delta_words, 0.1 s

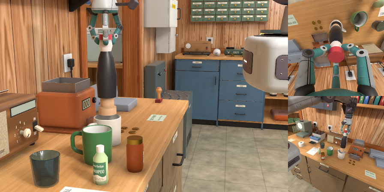R -107 35 949, 0 100 0, -80 0 -60, 29, tips 0 -21 122, 18 10 122, -18 11 122. Camera 1194, 0 20 98, 100 0 0

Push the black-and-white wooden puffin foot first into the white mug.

R left 1 down 32 close 15t500515493i481488489m520489489
